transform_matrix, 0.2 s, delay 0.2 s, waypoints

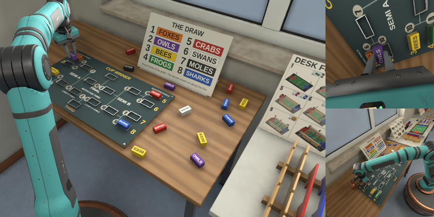R 510 668 876, 0 0 -100, -100 0 0, 23. Camera 108 -400 1556, 49 51 -71, 72 -69 0
matrix: 0.003 -1.000 0.003 0.510 -1.000 -0.003 0.000 0.668 0.000 -0.003 -1.000 0.876; gripper: 0.023

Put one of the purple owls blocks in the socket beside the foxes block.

matrix: 0.187 -0.982 0.003 0.487 -0.982 -0.187 0.000 0.683 0.001 -0.003 -1.000 0.852; gripper: 0.000
